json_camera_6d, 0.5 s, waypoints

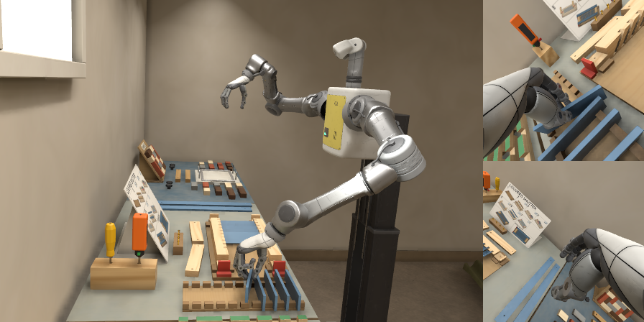R -33 -265 1986, -6 98 18, -94 0 -34, 62, tips 12 12 134, 25 90 136, 6 89 136, -11 90 131. L 25 342 1250, -7 98 18, 99 9 -11, 8, tips 17 -38 134, 26 -61 136, 6 -63 135, -11 -43 71. Base. Camera 1475, 6 -98 -18
{"right": {"position": [-0.033, -0.265, 1.986], "rotation": [0.337, 0.191, -0.922, -0.939, 0.002, -0.343], "gripper": 0.062, "thumb": [0.012, 0.012, 0.134], "index": [0.025, 0.090, 0.136], "middle": [0.006, 0.089, 0.136], "ring": [-0.011, 0.090, 0.131]}, "left": {"position": [0.025, 0.342, 1.250], "rotation": [0.125, -0.171, 0.977, 0.990, 0.087, -0.112], "gripper": 0.008, "thumb": [0.017, -0.038, 0.134], "index": [0.026, -0.061, 0.136], "middle": [0.006, -0.063, 0.135], "ring": [-0.011, -0.043, 0.071]}, "base": [0.000, 0.000, 0.000]}

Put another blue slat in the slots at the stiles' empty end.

{"right": {"position": [-0.033, -0.265, 1.986], "rotation": [0.337, 0.191, -0.922, -0.939, 0.002, -0.343], "gripper": 0.062, "thumb": [0.012, 0.012, 0.134], "index": [0.025, 0.090, 0.136], "middle": [0.006, 0.089, 0.136], "ring": [-0.011, 0.090, 0.131]}, "left": {"position": [0.026, 0.324, 1.248], "rotation": [0.125, -0.171, 0.977, 0.990, 0.087, -0.112], "gripper": 0.000, "thumb": [0.017, -0.049, 0.132], "index": [0.025, -0.053, 0.134], "middle": [0.006, -0.057, 0.134], "ring": [-0.011, -0.044, 0.069]}, "base": [0.000, 0.000, 0.000]}
